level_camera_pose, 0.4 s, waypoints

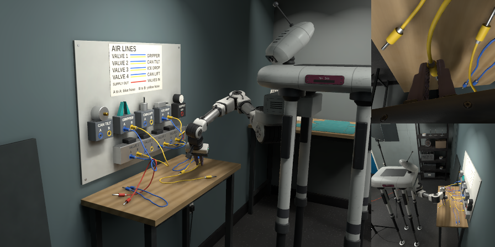R 73 558 1818, 15 86 49, -96 0 28, 14. Base. Camera 1491, 0 19 98, 100 0 0
R518639704515586549404500528014 B500500500

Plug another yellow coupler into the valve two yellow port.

R506627696489586551402500479000
